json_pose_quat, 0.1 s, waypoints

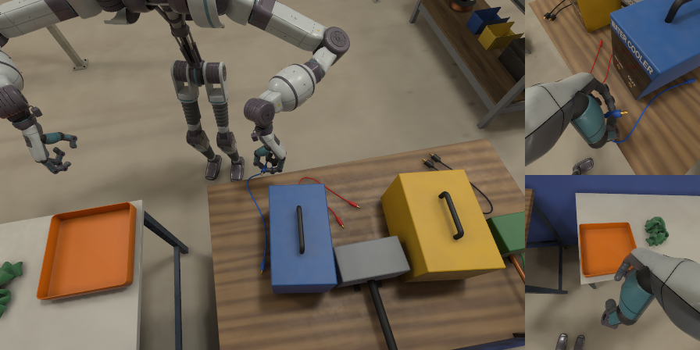R 590 -265 285, -32 34 -88, 89 -22 -41, 30, tips 24 23 134, 24 93 136, 9 54 93. L 495 429 144, 34 -41 -85, 0 -90 43, 1, tips 24 -41 134, 32 -70 135, 9 -56 78. Base. Camera 1042 559 1148, -46 -12 -88, -14 99 -6
{"right": {"position": [0.590, -0.265, 0.285], "rotation": [0.241, -0.779, -0.578, 0.029], "gripper": 0.030, "thumb": [0.024, 0.023, 0.134], "index": [0.024, 0.093, 0.136], "middle": [0.009, 0.054, 0.093]}, "left": {"position": [0.495, 0.429, 0.144], "rotation": [0.218, 0.961, 0.036, 0.167], "gripper": 0.001, "thumb": [0.024, -0.041, 0.134], "index": [0.032, -0.070, 0.135], "middle": [0.009, -0.056, 0.078]}, "base": [0.000, 0.000, 0.000]}

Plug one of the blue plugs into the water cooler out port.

{"right": {"rotation": [0.241, -0.779, -0.578, 0.030]}, "left": {"position": [0.491, 0.449, 0.119], "rotation": [0.211, 0.963, 0.063, 0.158], "gripper": 0.000, "thumb": [0.028, -0.057, 0.126], "index": [0.030, -0.056, 0.127], "middle": [0.009, -0.056, 0.079]}}
